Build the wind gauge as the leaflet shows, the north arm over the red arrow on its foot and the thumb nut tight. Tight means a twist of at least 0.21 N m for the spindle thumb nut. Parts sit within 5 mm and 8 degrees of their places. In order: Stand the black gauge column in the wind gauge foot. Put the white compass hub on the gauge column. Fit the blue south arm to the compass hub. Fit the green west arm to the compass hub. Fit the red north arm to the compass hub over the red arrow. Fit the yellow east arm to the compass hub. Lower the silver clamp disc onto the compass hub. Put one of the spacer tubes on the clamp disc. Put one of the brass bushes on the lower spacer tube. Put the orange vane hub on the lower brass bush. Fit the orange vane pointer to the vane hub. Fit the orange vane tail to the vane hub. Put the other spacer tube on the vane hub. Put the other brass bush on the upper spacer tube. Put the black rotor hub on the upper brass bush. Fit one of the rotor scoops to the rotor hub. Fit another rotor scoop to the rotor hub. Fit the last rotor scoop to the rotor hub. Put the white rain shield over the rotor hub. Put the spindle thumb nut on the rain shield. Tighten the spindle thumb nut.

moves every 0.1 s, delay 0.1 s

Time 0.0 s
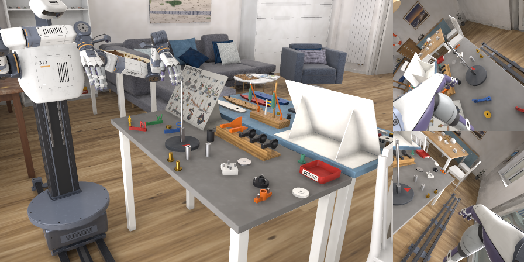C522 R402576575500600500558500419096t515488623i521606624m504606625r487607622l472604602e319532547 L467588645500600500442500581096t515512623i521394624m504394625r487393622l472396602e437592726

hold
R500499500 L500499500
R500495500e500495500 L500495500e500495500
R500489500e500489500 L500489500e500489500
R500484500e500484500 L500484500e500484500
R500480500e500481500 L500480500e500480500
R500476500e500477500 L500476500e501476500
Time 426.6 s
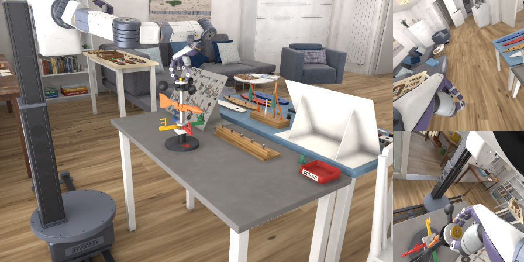C522 R486572594500600501406500533037t515521624i524573626m506573625r490540566l479539559e441524547 L367523777511599491438500421000t515462625i516444626m506456574r490460566l478461559e265496761

hold
R500500499499499500500
R500500499
R500500500
Rt500505500i500494499m500495500
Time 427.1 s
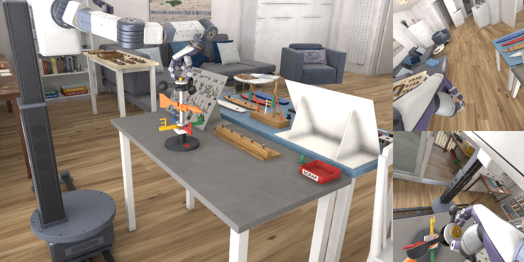C522 R486572594500600500402500521037t515521624i524573626m506573625r490540566l479539559e444524551 L367523777511599491438500421000t515462625i516444626m506456574r490460566l478461559e265496761

Rt500511500i500494499m500490500
Ri500495500
Rt500501500i500497500m500496500
Rt500498500i500497501m500501500
Ri500496501
Rt501506499i499499500m500498499
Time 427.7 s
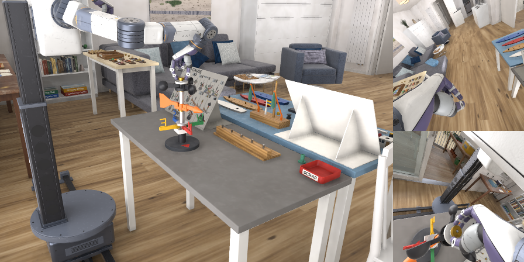C522 R486572594500600500402500522025t515525625i524566625m506566625r490540566l479539559e444524551 L367523777511599491438500421000t515462625i516444626m506456574r490460566l478461559e265496761

Rt501513497i499497498m500494498r500501498l500500498
Rr500500497
Rt501512497i499496498l501500497
R499500500500504500500t501512497m500494498r500500497
R499500500500523500500r500500497l501501498
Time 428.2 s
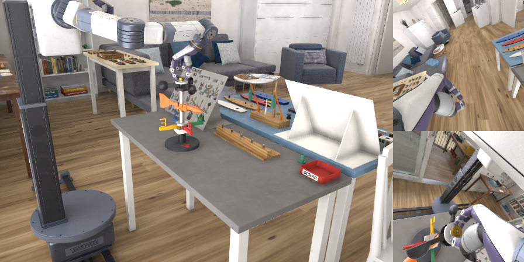C522 R486572594500600499402500522023t515527624i523565625m506565625r490540563l479540557e444524551 L367523777511599491438500421000t515462625i516444626m506456574r490460566l478461559e265496761

R499500500500544500500l500500498
R499500500500555500500t501513497r500500497l500500498
R499499500500558499500t501515496i500495499m500493498l500500498
R500499500501558499500t502516496i499494499r500501497l500501498
R500500499501559499500t502517495m499491497l500501498
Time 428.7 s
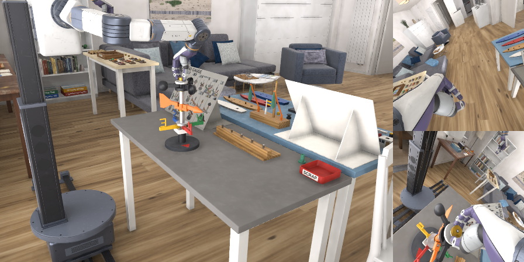C522 R486573594500600498448502586022t514528624i524565625m507565625r490540559l479540553e434520538 L367523777511599491438500421000t515462625i516444626m506456574r490460566l478461559e265496761

R500500499501558500500r500501498l500501498
R500500500501556499500i499493498r500501498
R500500500501549499500e474471485
R500500499500541499500
R500500499500536500500r500502499l500501500
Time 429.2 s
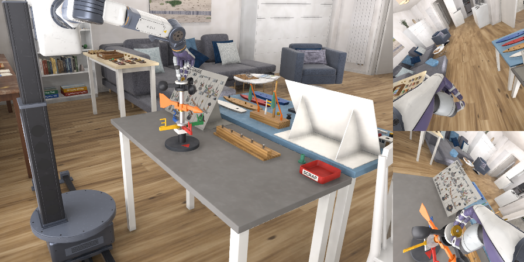C522 R485573594499600499539501592022t514528624i524565625m506565625r490541556l478541551e417503525 L367523777511599491438500421000t515462625i516444626m506456574r490460566l478461559e265496761

R500500499500534499500
R500500500500533499500
R500500500500532500500
R500500500500533500500t501510498i499495499m500493498e500505499
R500500500500536500500t501511497m500493497
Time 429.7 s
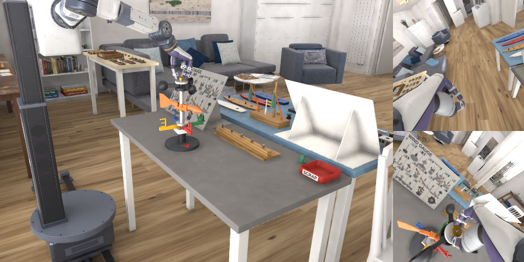C522 R485573594499600499584501555022t515529624i524565625m506565625r490543555l478542551e413496523 L367523777511599491438500421000t515462625i516444626m506456574r490460566l478461559e265496761

R500500499500540500500t501513497i499494499m500492497
R501499499500535499500t501516496i499493498m500490496
R501499499500521499500
hold
Rt501516495
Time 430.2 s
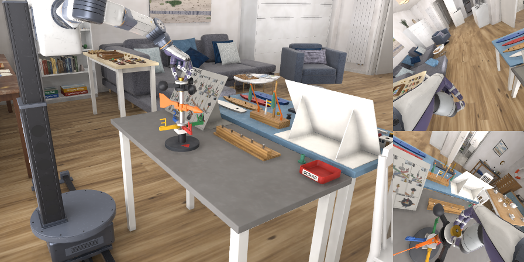C522 R485572594500600500600500506021t515528624i524565625m506564625r490543555l478542551e417502524 L367523777511599491438500421000t515462625i516444626m506456574r490460566l478461559e265496761

hold
Rt501514496i499494498m500493497
R501500499500499500500t500506499i500498500m500497499
R500500499500496500500t500499500i500501500m500501500
R500500499500484500500t500497500i500503500m500503500
R500501500500470501500t500496500i500505500m500505500
R500501500500462501500t500493500i500507500m500507500r500498504l501498502
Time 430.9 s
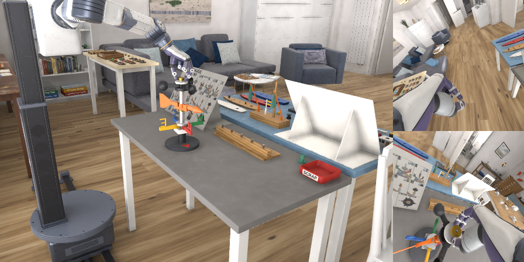C522 R485572594500600499599500515025t515526624i524567625m506566625r490543555l478542551e416501524 L367523777511599491438500421000t515462625i516444626m506456574r490460566l478461559e265496761

R500500500501463500500t500495500i500505500l500499503
R500499500501466500500i500502500r500498507l501498505
R500500500501468500500l500499503
R501500500500468500500r500500502
R501500500500466500500r500500502l500500502
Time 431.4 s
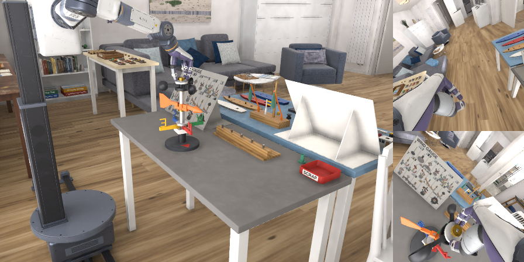C522 R485573594499600499572501569037t515520624i524573625m506573625r490541562l478540556e413497523 L367523777511599491438500421000t515462625i516444626m506456574r490460566l478461559e265496761

R501499500501464500500r500500502
R500500501501461500500
R500500501500453500500r500500502l500500502
R500500501500447500500
R500500501500443500500
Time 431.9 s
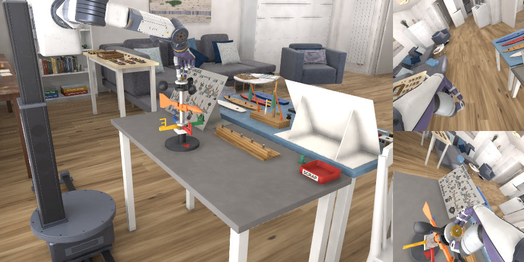C522 R486573594500600499513501599038t515520624i524573625m506573625r490541565l478540558e420506526 L367523777511599491438500421000t515462625i516444626m506456574r490460566l478461559e265496761

R500501500500442501500l501499501
R500501500499442501500
R500501500499443500500e534523539
R500500500499442500500
R500500500498449500500
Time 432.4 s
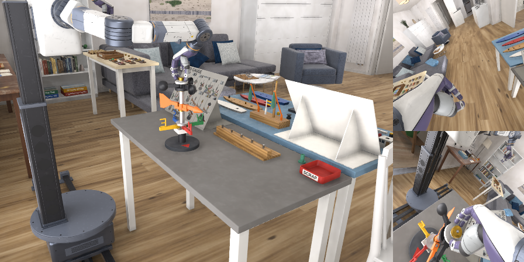C522 R486573594500600501423500564038t515520624i524573625m506573625r490541566l479539560e437523542 L367523777511599491438500421000t515462625i516444626m506456574r490460566l478461559e265496761

R500500500498470500500
hold
hold
R500501499499500500500
Rt500503500i500498500m500498500
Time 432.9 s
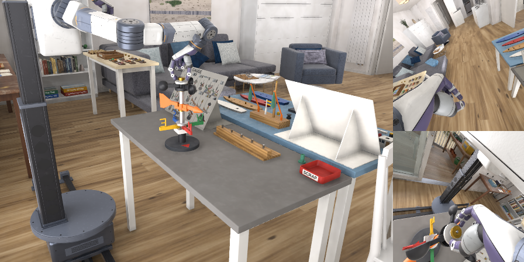C522 R486572594500600500402500522038t515520624i524573625m506573625r490541566l479539560e443525550 L367523777511599491438500421000t515462625i516444626m506456574r490460566l478461559e265496761

Rt500506500i500494500m500495500
Rt501506499i500497499m500497499r500500499l500500499
Rt500505500i500495500m500495500r499500500l500501500
R500500500t500504500i500496500m500496500l500501500
Rt500498500r500500501l500500501
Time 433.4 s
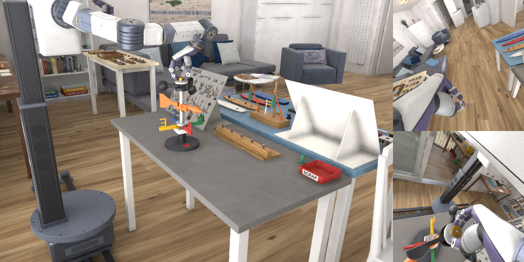C522 R486573594500600499402500522027t515526624i524568625m506569625r490540566l479539559e444526551 L367523777511599491438500421000t515462625i516444626m506456574r490460566l478461559e265496761

Rt500501500
Rt501507498i499498499m500498499r500500499l500500499
Rt501514497i499495499m500495498r500500497l501500497
Rt501517495i499493498m500493497
Rm500493497r500500497l501500497
Rt501516496i499493498m500492497r500500497
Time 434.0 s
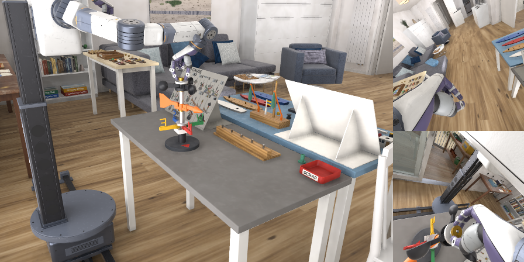C522 R486573594500600499402500522022t515528624i524564625m506566625r490540564l479539558e444526551 L367523777511599491438500421000t515462625i516444626m506456574r490460566l478461559e265496761

Rr500500497l500500498
R499500500500516500500r500500497l500500498e494495490
R499500500500538500500r500500497l500501498
R499500500500552500500
R500499500501556499500r500501497l500501498
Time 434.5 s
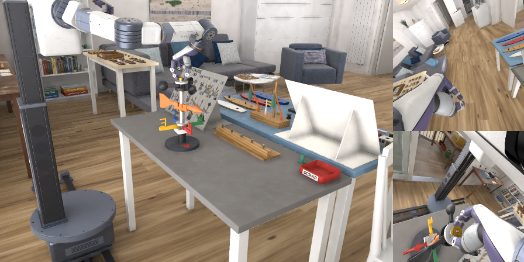C522 R486573594500600499410501544021t515528624i524564625m506565625r490540560l479540554e441524547 L367523777511599491438500421000t515462625i516444626m506456574r490460566l478461559e265496761

R500499500501557499500
R500500501501557499500
R501500501500557500500r500501499l500501499
R501500500500557499500
R501500500501552499500
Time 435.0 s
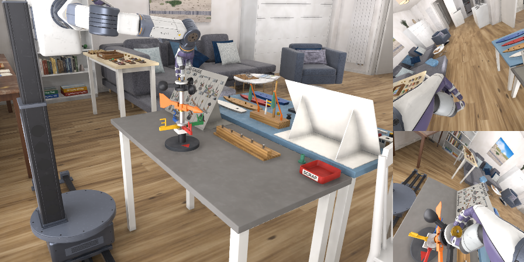C522 R485573594499600498488502599021t514528624i524563625m507565625r490541557l478541552e425511529 L367523777511599491438500421000t515462625i516444626m506456574r490460566l478461559e265496761

R501500499501544499500t502516495r499501499l500500499e476475487
R501500499500539499500
R501500499500536499500
R501500499500534500500
R501500499501532500500
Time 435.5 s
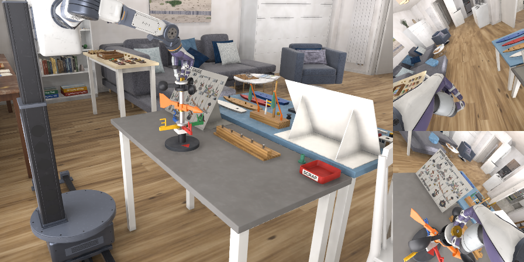C522 R485573594500600499562501579021t514529624i524564625m507566625r490542556l478542551e414498523 L367523777511599491438500421000t515462625i516444626m506456574r490460566l478461559e265496761

R501500499500532500500
R501500499500534500500e502507500
R501500499500537500500
R501499499500536499500
R501499499500524499500t503515496m499490497r500501500
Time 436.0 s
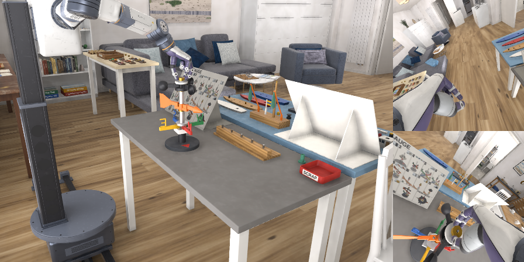C522 R485573595499600500595501531021t514529624i524564625m507566625r490542556l478542551e414499523 L367523777511599491438500421000t515462625i516444626m506456574r490460566l478461559e265496761

hold
hold
Rt504515496i499494498m499491497
R500500498500499500500t502507498i499497499m500496498
R500500498500498500500t499500500i500501500m501500500
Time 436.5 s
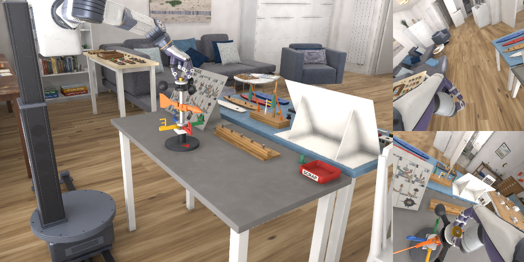C522 R485573595500600500599500511021t514529624i524564625m506566625r490543556l478542551e417502524 L367523777511599491438500421000t515462625i516444626m506456574r490460566l478461559e265496761

R500500498500498500500t499498500i500502500m500503500
R501499499500496501500t500496500i500504500m500504500
R500500499500484501500t500493500i500507500m499507500r500498502l500499502
R500501500500470501500i500507500m500504500r500499503l500499503
R499501500500463500500i500504500r500498506l501498506
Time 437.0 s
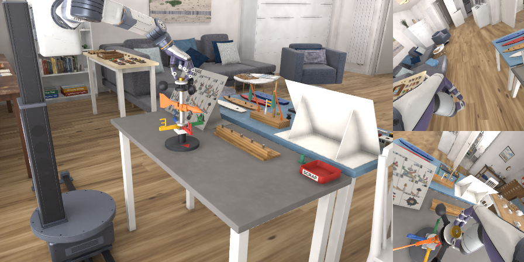C522 R486572594499600500598501521031t514524624i524569625m506571625r490543556l478541551e415500524 L367523777511599491438500421000t515462625i516444626m506456574r490460566l478461559e265496761

R500499500500465500500t501499500r500499504l501500504
R501499500501468500500l501500502
R501500500501469500500r500500502l500500502
R501500500501468500500
R500500500500465500500r500500502
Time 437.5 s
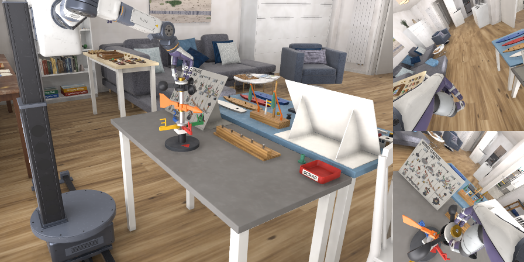C522 R485573594499600499569501573037t515520624i524573625m506573625r490541562l478540556e414497523 L367523777511599491438500421000t515462625i516444626m506456574r490460566l478461559e265496761

R500500500500463500500r500500502l501500502
R500500500501458500500r500500502
R500500500501451500500r500500502
R500500501500445500500
R500501501500443500500l500499500
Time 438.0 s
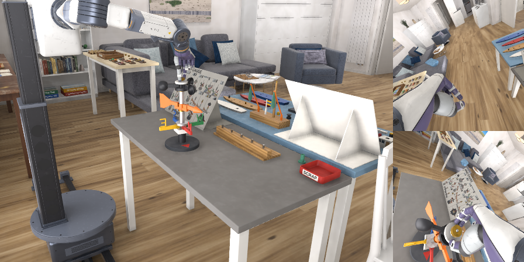C522 R486572594500600500505500600037t515520624i524573625m506573625r490541565l479540559e421507527 L367523777511599491438500421000t515462625i516444626m506456574r490460566l478461559e265496761

R500501500499444500500e537532534
R500501500499443500500
R500500500498443500500
R500501500498444501500
R500500500498455501500e521506529
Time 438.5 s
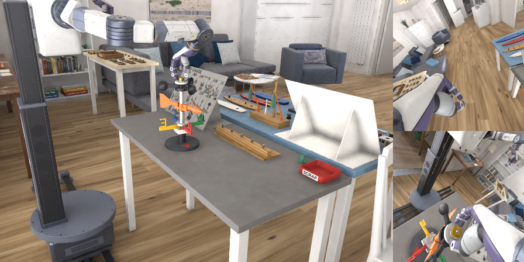C522 R486573594501600501419500559037t515520624i524573625m506573625r490541566l479539559e438523543 L367523777511599491438500421000t515462625i516444626m506456574r490460566l478461559e265496761

R501500500498477500500
hold
R499500499499499500500
hold
R500500500500500500500
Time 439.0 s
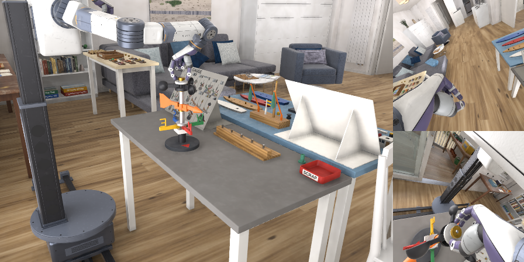C522 R486572594500600500402500522037t515520624i524573625m506573625r490541566l479539559e444524550 L367523777511599491438500421000t515462625i516444626m506456574r490460566l478461559e265496761

hold
hold
hold
R501500500t500506500i500495500m500494500
R501500501t500503499i499499500m500498499
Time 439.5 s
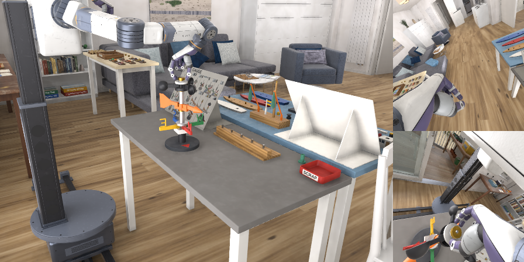C522 R486572594500600500402500522037t515520624i524573625m506573625r490541566l479539559e444524550 L367523777511599491438500421000t515462625i516444626m506456574r490460566l478461559e265496761

Rt501515497i499494499m500493498r500500498l500501499
Rt500503500i500496500m500495500r500499500l501500500
Rt499496501i500497501m500497501
Ri500498501m500502501r500500501l500500501
Ri500496500
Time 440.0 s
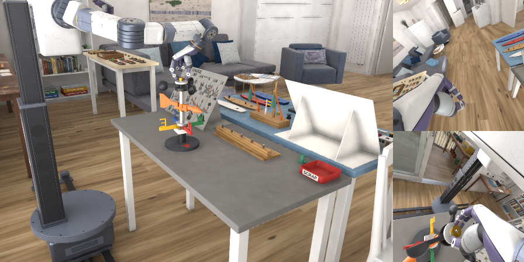C522 R486572595500600500402500522026t515526624i524567625m506566625r490540566l479539559e444525551 L367523777511599491438500421000t515462625i516444626m506456574r490460566l478461559e265496761

Rt501513497i499495498m500494498r500500499l500500499
R501501500t503528492i499489496m499486495r500500497l501500497
Rt504538484i498483493m499481492
R500502501i498482494r500500497l501501497
R499502500500506500500t505535485i497481493m499483493r500500497
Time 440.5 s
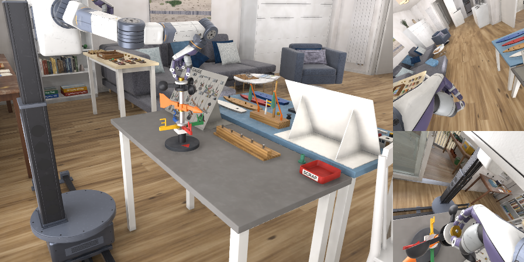C522 R486573595500600500402500522020t515529623i524564625m506564624r490540563l479539557e444525551 L367523777511599491438500421000t515462625i516444626m506456574r490460566l478461559e265496761

R499502500500515500500l500500498
R499502500500523500500t505534485m499484493r500500497l500500498e490494485
R500502500500526500500t506532487i497484495m500486494l500500498
R500502500500521500500t507529488i497486495m500487494r500501497l500501498
Rt507527490i498487496m500488495l500501498
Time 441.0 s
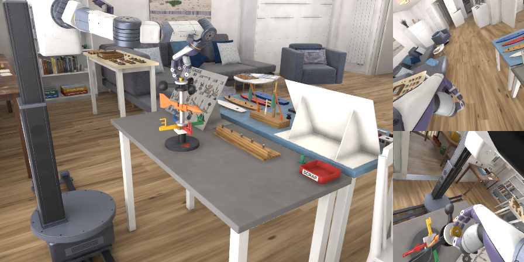C522 R486573594500600499412501547019t512529624i524563625m505563624r490540559l479540554e441523546 L367523777511599491438500421000t515462625i516444626m506456574r490460566l478461559e265496761

R500502500500504500500t507525491i498488496m500489495r500501498l500501498
Rt507524492i498489496m500489496r500501498
Rt507523492m500490496l500501499
R500502500500503500500t507522493r499501499
R500502500500519500500r499502499
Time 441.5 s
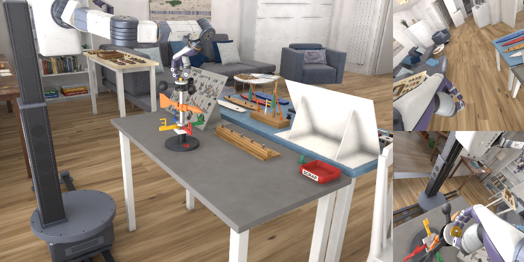C522 R486573594500600499417501555020t513528624i524563625m506563625r490541556l478541551e440522544 L367523777511599491438500421000t515462625i516444626m506456574r490460566l478461559e265496761

R500502500500537500500t507524492
R500503500500548500500
R500502499501547500500t506526491i498488496m499489495
R500502499501530500500i498487496
R501502500501513500500t508527491m499488495
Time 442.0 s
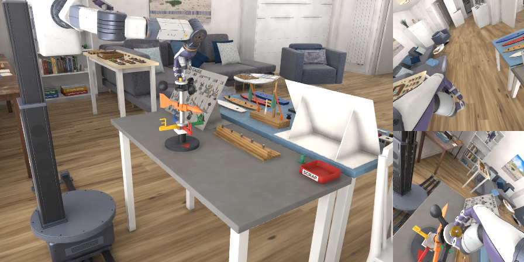C522 R486573594500600499461501592020t513528624i524563625m506563624r490543556l478542551e430516533 L367523777511599491438500421000t515462625i516444626m506456574r490460566l478461559e265496761

hold
hold
hold
R500502500500511500500t508525491
R500502500500521500500
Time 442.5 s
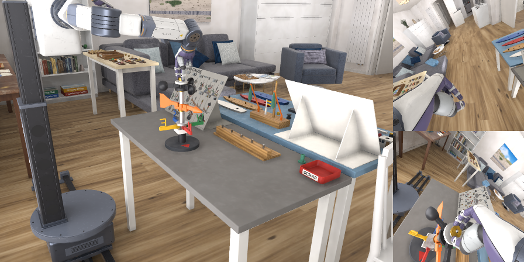C522 R486573594500600500472500596020t513528624i524563625m506563624r490543556l478542551e428514531 L367523777511599491438500421000t515462625i516444626m506456574r490460566l478461559e265496761

R500502500500526500500
R500502500500525500500
R500502501500517500500
Rt508525492i497488496m500489496
hold
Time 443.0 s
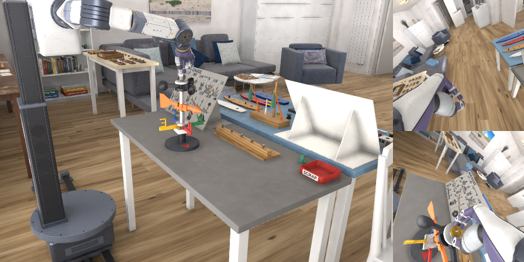C522 R486573594500600499507501600020t513528624i524563625m506563624r490543556l478542551e422508527 L367523777511599491438500421000t515462625i516444626m506456574r490460566l478461559e265496761

hold
R500502500500511500500
R501502500500521500500t509525492m500490496
R500502500500526500500
R500502500500524500500
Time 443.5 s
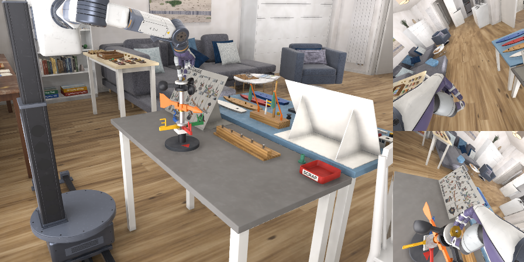C522 R486573594500600499525501597020t514528624i523563625m506563624r490543556l478542551e419505525 L367523777511599491438500421000t515462625i516444626m506456574r490460566l478461559e265496761

R500502501501516500500
hold
hold
Rt509524492i498489496m499491496
hold
R500502501500507500500
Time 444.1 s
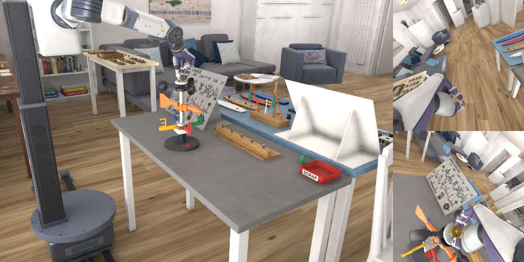C522 R486573594500600500542500591021t514527624i523563625m506563624r490543556l478542551e416501524 L367523777511599491438500421000t515462625i516444626m506456574r490460566l478461559e265496761

R500502500499517500500t509525491e494496497
R500502500500524501500
R500502501500526500500t508526491i498487496m500490496
R500502501500521500500t508528490m500489496
R500502501500511500500i498486495m500489495
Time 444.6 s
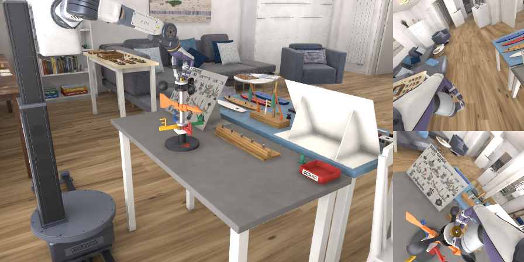C522 R486573594500600499568501573020t514528624i523564625m505563624r490543556l478542551e414499523 L367523777511599491438500421000t515462625i516444626m506456574r490460566l478461559e265496761

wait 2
Rt510527490i499487496
Rt507520494i499491498m500492497
R500502501501499500500t503507498i499497499m500497499
R500501501501498500500t500499500i499501500m500501500
Rt500497500i499503500m500503500
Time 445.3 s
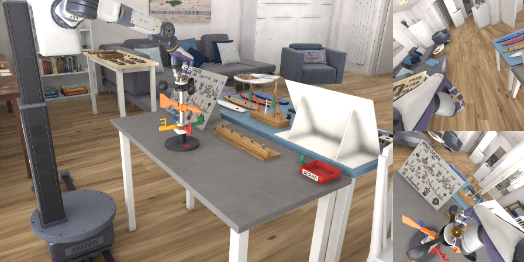C522 R486573594500600500572500570021t513527624i523564625m506563624r490543556l478542551e414498523 L367523777511599491438500421000t515462625i516444626m506456574r490460566l478461559e265496761

R500500500500498500500t500496500i500505500m500505500
R500499500499487501500t502494500i500509500m500509500r500498504l501498502
R500499500499475500500i501506500r500499504l501497503
R500500500500468500500t502498500r500498507l500499504
R500500500501467500500m501501500r500500504l500499503
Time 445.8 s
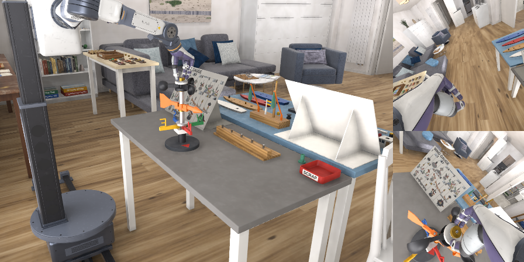C522 R486572595500600499558501582037t514520624i523572625m506572624r490542559l479540553e415500523 L367523777511599491438500421000t515462625i516444626m506456574r490460566l478461559e265496761

R501499500501477500500m501500501r500500504
Rr500500502l501500502
R500500500r500500502l501500502
Rr500500502
R500500500500500500500l500500502
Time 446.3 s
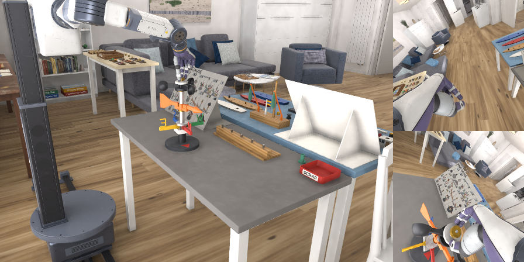C522 R486572595500600500529500596038t515520624i524573625m507573625r490541564l479539557e418504525 L367523777511599491438500421000t515462625i516444626m506456574r490460566l478461559e265496761

Rr500499501
Rl500500502
hold
hold
Rt500510501i500491501m500489500
Rt500507499i500498500m500496499l501500499
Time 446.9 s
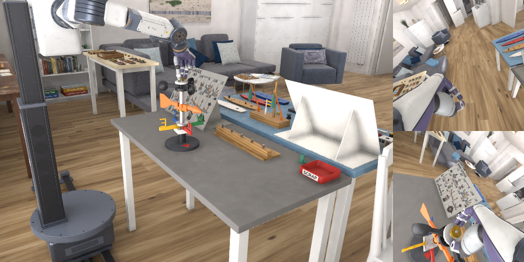C522 R486572595500600500529500596038t515520624i524573625m507573625r490540566l478539560e418504525 L367523777511599491438500421000t515462625i516444626m506456574r490460566l478461559e265496761

Rt500502500i500498500m500497500l501500500
Rt500504499i500497499m500497499
R500500500t502519495i499488498m499489497r500500498l500500498
Rt503533488i498482495m499484493r500500497
Rt504537484i497482494m499482492l501500497
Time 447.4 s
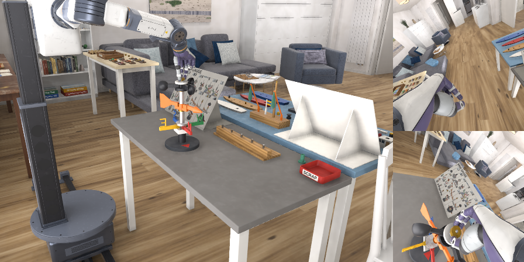C522 R486573594500600500529500596022t515528624i524564625m506565625r490540565l479539558e418504525 L367523777511599491438500421000t515462625i516444626m506456574r490460566l478461559e265496761

R500500500r500500497l501501497
Rt504536484i497482494m499482492r500500497
Rt504535485i498483494l500500498
Rt503533486i498484494m500484493r500500497l500500498
Rt503530488i498486495m501486494l500500498
